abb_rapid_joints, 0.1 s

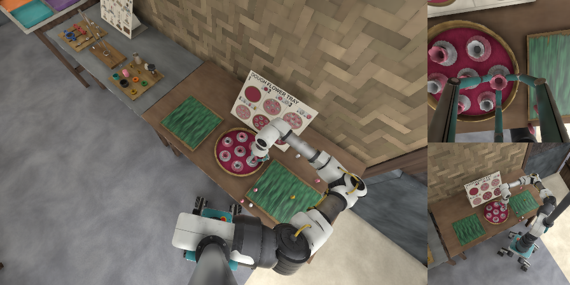R joints 62 48 -70 112 -109 94 37, 427 -146 57, 0 0 -100, -92 -39 0, 34, tips 0 -24 199, 21 12 199, -20 11 199. Torso joints 375. Base. Camera 55 4 1077, 38 8 -92, 20 -98 0
MoveAbsJ [61.8,47.8,-70.4,111.6,-109.4,94.3,36.9], vmax, fine, tool0;
g_MoveTo 34.2;
Set_thumb [0.0,-24.1,198.9];
Set_index [20.8,11.9,198.9];
Set_middle [-19.7,11.0,199.4];
Set_torso [375.4];
Set_base [0.0,0.0,0.0];

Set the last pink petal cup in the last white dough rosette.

MoveAbsJ [60.1,47.8,-71.3,110.8,-111.2,92.3,36.4], vmax, fine, tool0;
g_MoveTo 18.9;
Set_thumb [0.0,-15.9,196.9];
Set_index [13.5,5.8,196.7];
Set_middle [-11.6,4.0,197.2];
Set_base [0.0,-0.1,0.0];
